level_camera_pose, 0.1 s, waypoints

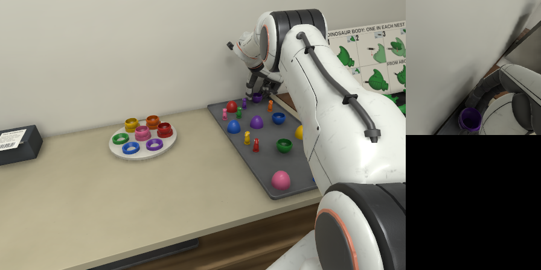R 202 483 1029, -15 96 25, 86 1 51, 42, tips 22 35 176, 34 98 178, 9 98 178, -14 57 90, -30 56 81. Base. Camera 521, -3 55 84, 100 6 0
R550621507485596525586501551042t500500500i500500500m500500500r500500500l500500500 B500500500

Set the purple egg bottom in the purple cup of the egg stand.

R550621507485596525586501551027t500509499i499495500m500496499r500501496l501501497
